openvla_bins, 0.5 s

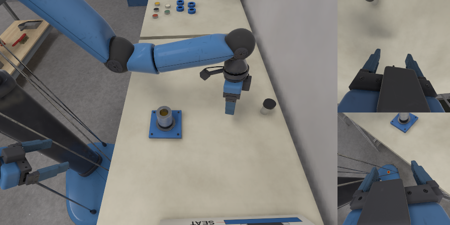R -327 122 503, 53 -5 84, 73 54 -43, 94. L 219 -37 611, 20 59 78, -34 79 -51, 72. Base. Camera 634, -7 -55 -83

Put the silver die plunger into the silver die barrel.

128 128 128 128 128 128 255 156 128 128 127 133 125 196 128 128 128
